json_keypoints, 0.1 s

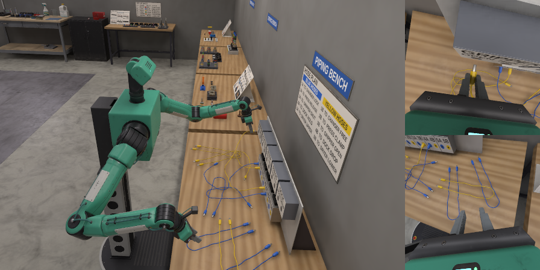R 383 -554 216, 55 27 -79, 43 -90 0, 33. L 727 348 231, 33 0 -94, -1 -100 0, 13. Base. Camera 387 -1402 1184, 1 87 -50, 100 1 3
{"right": {"points": [316.8, -585.8, 311.2, 371.7, -530.0, 216.5, 394.5, -577.6, 216.4]}, "left": {"points": [687.5, 347.9, 344.3, 727.2, 331.2, 231.1, 727.5, 364.1, 231.2]}, "base": [0.0, 0.0, 0.000]}

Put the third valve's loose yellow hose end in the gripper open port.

{"right": {"points": [316.9, -585.9, 311.2, 371.8, -530.0, 216.4, 394.6, -577.7, 216.3]}, "left": {"points": [689.6, 348.2, 344.5, 729.3, 338.0, 231.3, 729.5, 358.0, 231.3]}, "base": [0.1, 0.0, 0.000]}
